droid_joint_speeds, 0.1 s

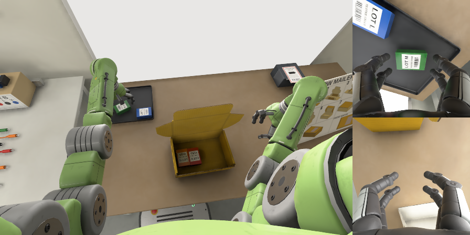R joints 42 -29 87 45 64 -143 16, 370 -412 849, 0 17 -99, 100 1 0, 53, tips 18 -34 147, 18 35 146, -18 35 146, -18 -35 147. L joints 0 17 49 26 33 -107 -30, 619 204 789, 5 3 -100, -44 90 0, 91, tips 19 53 147, 18 -53 147, -18 -53 147, -18 53 147. Torso joints 679. Base. Camera 99 -10 1508, 49 -7 -87, -13 -99 0

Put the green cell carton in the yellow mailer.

[0.00, 0.00, 0.00, 0.00, 0.00, 0.00, 0.00, 0.58, 0.000, 0.000, 0.000, 0.000, 0.000, 0.000, 0.000, 0.000, 0.000, 0.000, 0.000, 0.000, 0.01, 0.04, -0.15, 0.02, -0.08, 0.18, -0.13, 0.28, 0.000, 0.000, 0.000, 0.000, 0.000, 0.000, 0.000, 0.000, 0.000, 0.000, 0.000, 0.000, 0.000, 0.000, 0.000, 0.00]
